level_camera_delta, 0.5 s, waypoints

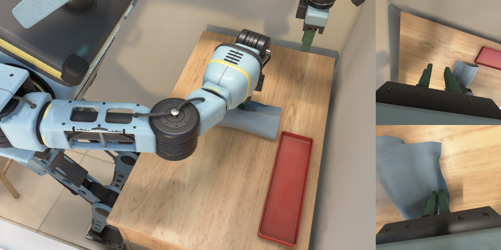R 149 758 658, 0 100 0, 28 0 96, 6. L 306 599 730, 0 100 0, -28 0 -96, 30. Base. Camera 771, -1 79 61, 100 1 0

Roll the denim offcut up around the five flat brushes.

R504500512500500500502 L500500501500500500501 B500500500
